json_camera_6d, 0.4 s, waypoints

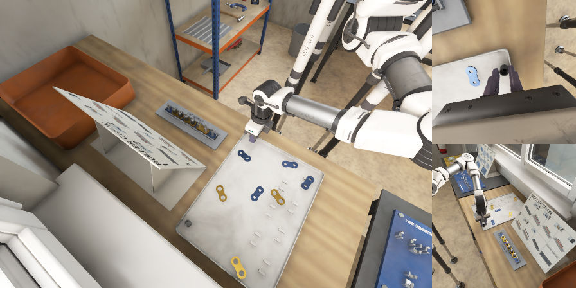R 145 -27 764, 0 51 86, 58 -70 42, 21. Base. Camera 1473, 0 -51 -86
{"arm": {"position": [0.145, -0.027, 0.764], "rotation": [-0.816, -0.498, 0.294, 0.578, -0.702, 0.415], "gripper": 0.021}, "base": [0.000, 0.000, 0.000]}

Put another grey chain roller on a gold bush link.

{"arm": {"position": [0.145, -0.032, 0.756], "rotation": [-0.817, -0.499, 0.291, 0.577, -0.699, 0.422], "gripper": 0.000}, "base": [0.000, 0.000, 0.000]}
